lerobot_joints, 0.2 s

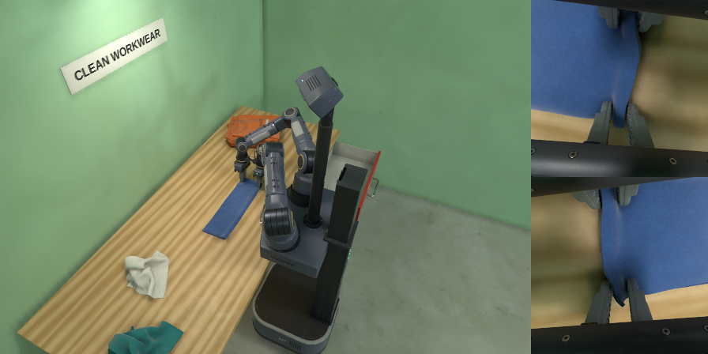R joints 49 69 53 93 -73 63 -147, 474 -257 816, -7 17 -98, 1 98 17, 19. L joints -64 92 -17 52 -1 60 61, 370 -258 816, 7 17 -98, 2 -99 -17, 19. Torso joints 581. Base. Camera -270 1014 2184, 31 -66 -68, -91 -42 -1
{"right_j1.pos": 49.4, "right_j2.pos": 68.7, "right_j3.pos": 52.9, "right_j4.pos": 92.7, "right_j5.pos": -73.5, "right_j6.pos": 63.3, "right_j7.pos": -147.0, "right_grip.pos": 18, "left_j1.pos": -63.6, "left_j2.pos": 92.5, "left_j3.pos": -16.8, "left_j4.pos": 52.4, "left_j5.pos": -0.7, "left_j6.pos": 59.5, "left_j7.pos": 61.0, "left_grip.pos": 17, "t1.pos": 580.7, "forward.pos": 0.0, "left.pos": 0.0, "turn_left.pos": 0.0}

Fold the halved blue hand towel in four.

{"right_j1.pos": 49.6, "right_j2.pos": 69.1, "right_j3.pos": 53.0, "right_j4.pos": 92.8, "right_j5.pos": -73.3, "right_j6.pos": 62.7, "right_j7.pos": -147.2, "right_grip.pos": 13, "left_j1.pos": -63.7, "left_j2.pos": 92.8, "left_j3.pos": -17.2, "left_j4.pos": 52.3, "left_j5.pos": -1.0, "left_j6.pos": 60.3, "left_j7.pos": 61.3, "left_grip.pos": 13, "t1.pos": 580.3, "forward.pos": 0.2, "left.pos": 0.1, "turn_left.pos": 0.0}
